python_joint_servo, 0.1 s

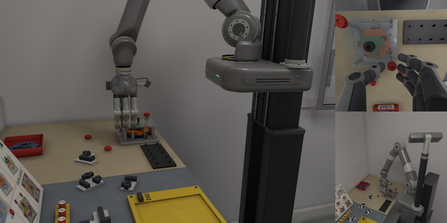R joints 31 37 21 127 -42 25 -81, 465 -86 97, 0 0 -100, -6 100 0, 31, tips 0 -28 176, 30 26 178, 0 26 178, -30 26 178. Torso joints 873. Base. Camera 500 1081 467, -16 -95 -28, -99 16 2
arm.servo_j([0.537, 0.642, 0.364, 2.215, -0.728, 0.443, -1.406])
arm.gripper.move(0.031)
arm.move_thumb(0.000, -0.028, 0.176)
arm.move_index(0.030, 0.026, 0.178)
arm.move_middle(0.000, 0.026, 0.178)
arm.move_ring(-0.030, 0.026, 0.178)
torso.move(0.873)
base.move(0.000, 0.000, 0.000)

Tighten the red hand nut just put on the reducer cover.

arm.servo_j([0.625, 0.666, 0.463, 2.214, -0.876, 0.485, -1.788])
